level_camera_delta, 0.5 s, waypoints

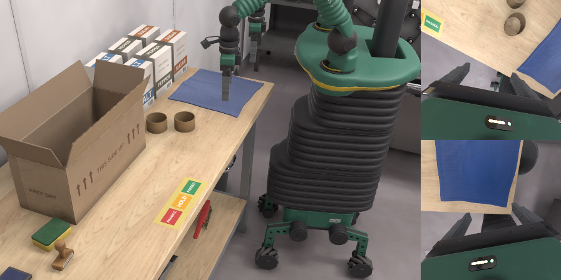R 198 858 1903, 0 100 1, 10 -1 99, 110. L 75 820 1515, 0 100 1, 10 -1 99, 110. Base. Camera 1038, 1 57 82, 100 -2 0

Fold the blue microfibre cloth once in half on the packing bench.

R499501507499500500500 L499498507499500500500 B492517492
